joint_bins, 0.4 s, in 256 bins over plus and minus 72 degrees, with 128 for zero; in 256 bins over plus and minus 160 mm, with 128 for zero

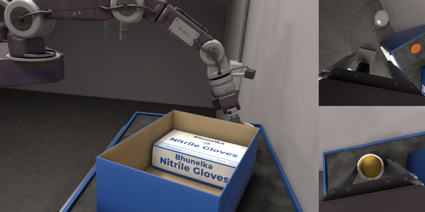R joints 43 73 49 0 33 0, 519 -611 1000, 31 -28 -91, -68 -73 0, 102. L joints -35 28 78 0 73 35, 405 -51 1231, 0 0 -100, 0 -100 0, 110. Torso joints 830. Camera -168 -1120 1338, 57 76 -30, 81 -59 5

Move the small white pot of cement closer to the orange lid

128 134 120 127 130 128 236 128 128 128 128 128 128 255 128
